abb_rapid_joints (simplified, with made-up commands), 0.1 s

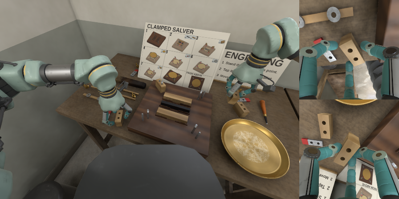R joints 89 61 -77 103 -133 127 106, 470 -360 905, 0 0 -100, 32 95 0, 18, tips 0 -25 146, 6 11 141, -6 11 141. L joints 89 38 -91 124 -126 108 -38, 402 140 835, 0 0 -100, 1 -100 0, 53, tips 0 35 146, 30 -17 146, -30 -17 147. Torso joints 256. Base. Head 0 49. Camera 104 -1 1289, 66 0 -75, 0 -100 0
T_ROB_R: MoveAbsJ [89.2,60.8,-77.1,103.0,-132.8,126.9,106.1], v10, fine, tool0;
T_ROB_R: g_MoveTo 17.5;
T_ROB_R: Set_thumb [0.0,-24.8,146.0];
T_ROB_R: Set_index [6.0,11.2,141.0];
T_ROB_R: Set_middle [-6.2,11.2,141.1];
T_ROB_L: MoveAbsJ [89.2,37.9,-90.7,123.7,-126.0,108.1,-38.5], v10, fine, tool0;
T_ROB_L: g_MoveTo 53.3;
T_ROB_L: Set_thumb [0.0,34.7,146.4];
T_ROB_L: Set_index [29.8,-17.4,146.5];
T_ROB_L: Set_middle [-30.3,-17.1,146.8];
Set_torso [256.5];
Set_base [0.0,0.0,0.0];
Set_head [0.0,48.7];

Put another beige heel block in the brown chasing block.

T_ROB_R: MoveAbsJ [90.9,60.2,-78.5,103.2,-132.4,127.1,100.5], v80, fine, tool0;
T_ROB_R: g_MoveTo 2.8;
T_ROB_R: Set_thumb [0.0,-0.4,133.9];
T_ROB_R: Set_index [-3.1,-4.6,131.9];
T_ROB_R: Set_middle [3.7,-4.7,132.0];
T_ROB_L: g_MoveTo 36.9;
T_ROB_L: Set_thumb [0.0,25.2,146.4];
T_ROB_L: Set_index [21.3,-12.4,146.5];
T_ROB_L: Set_middle [-20.8,-12.1,146.8];
